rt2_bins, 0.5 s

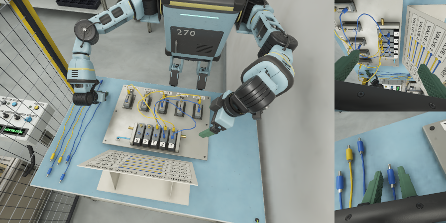R 347 -489 18, -71 5 -71, 8 100 0, 28. L 619 74 346, -9 -37 -93, 97 -25 1, 110. Base. Camera 943 -26 911, -51 -7 -86, -15 99 1

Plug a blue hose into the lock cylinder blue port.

0 128 128 121 128 129 127 189 128 128 128 128 128 128 1 128 128 128
